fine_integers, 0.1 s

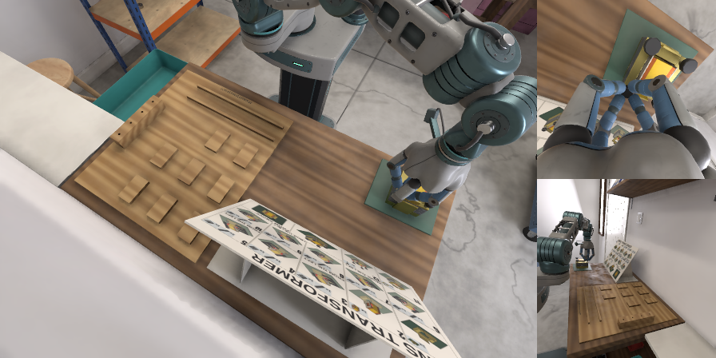R 408 487 93, 0 0 -100, 31 95 -1, 15, tips 0 -15 156, 17 0 157, 0 18 157, -17 0 156. Base. Camera 758 335 617, -37 -21 -91, -51 86 1
40789,48654,9350,-4952,-31007,82,1463,0,-1531,15595,1689,0,15723,0,1832,15735,-1674,0,15639,0,0,0

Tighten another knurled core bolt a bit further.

40821,48878,9434,-10774,-29483,-57,0,0,257,14551,-1366,0,13750,0,-1227,13804,1113,0,13850,-5,5,0
